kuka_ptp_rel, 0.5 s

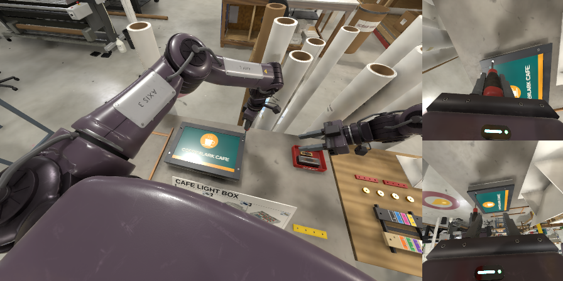R joints 81 58 -85 87 -66 36 31, 520 -186 1174, -6 71 -71, -100 -8 1, 47. L joints 98 -3 -127 53 -63 28 -131, 603 28 1085, 0 0 -100, -98 19 0, 29. Torso joints 936. Base. Head 23 57. Camera 127 24 1633, 49 21 -84, 39 -92 0

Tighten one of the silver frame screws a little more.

R: PTP_REL {A1 0.08, A2 -0.47, A3 -0.19, A4 -0.75, A5 -0.13, A6 0.18, A7 -0.27}
L: PTP_REL {A1 -3.72, A2 -0.13, A3 6.58, A4 -5.12, A5 -5.99, A6 -4.83, A7 25.36}
L: GRIP(0.5)
